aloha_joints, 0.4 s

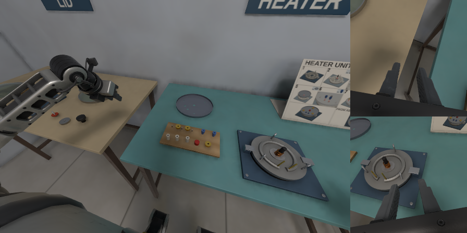R joints -40 40 59 128 -92 69 -33, 332 -417 954, 75 30 -59, 41 -91 7, 34. L joints 10 66 3 120 -125 85 35, 452 402 955, 56 9 -82, 16 -99 0, 30. Torso joints 379. Base. Head 17 44. Camera 119 24 1256, 69 21 -70, 29 -96 0
[0.180, 1.153, 0.049, 2.099, -2.190, 1.479, 0.605, 0.28, -0.690, 0.697, 1.034, 2.242, -1.603, 1.198, -0.569, 0.31, 0.379, 0.000, 0.000, 0.000, 0.293, 0.770]

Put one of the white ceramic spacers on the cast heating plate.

[0.179, 1.153, 0.049, 2.099, -2.190, 1.479, 0.605, 0.28, -0.722, 0.571, 0.951, 2.286, -1.488, 1.225, -0.943, 0.31, 0.379, 0.000, 0.000, 0.000, 0.292, 0.770]
